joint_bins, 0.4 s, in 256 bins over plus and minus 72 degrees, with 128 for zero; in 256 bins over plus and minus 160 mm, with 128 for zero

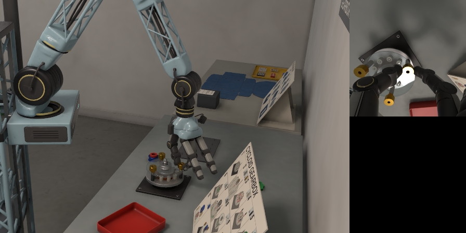R joints 11 26 -9 125 8 29 31, 549 -170 103, 0 0 -100, 54 -84 0, 20, tips 0 -22 178, 30 126 155, 0 21 180, -30 126 156. Torso joints 542. Camera 334 -1448 792, 13 92 -37, 99 -12 5

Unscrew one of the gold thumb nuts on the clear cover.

144 128 147 128 110 128 68 8 128 131 126 128 128 128 128 128 128 128 128 128 128
